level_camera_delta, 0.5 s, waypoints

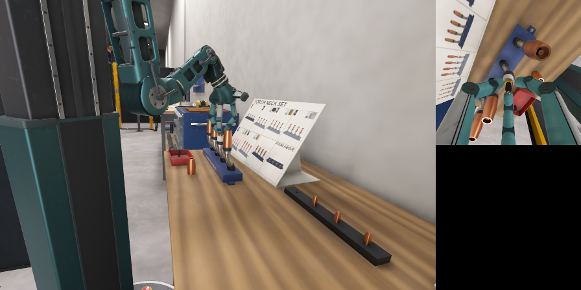R 18 126 702, 0 100 0, -94 0 -33, 23, tips 0 -18 153, 19 11 153, -16 9 153. Base. Camera 283, 1 26 97, 100 -4 0

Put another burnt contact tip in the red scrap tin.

R500500500500500499482t500508500i491494500m508495500 B500500500
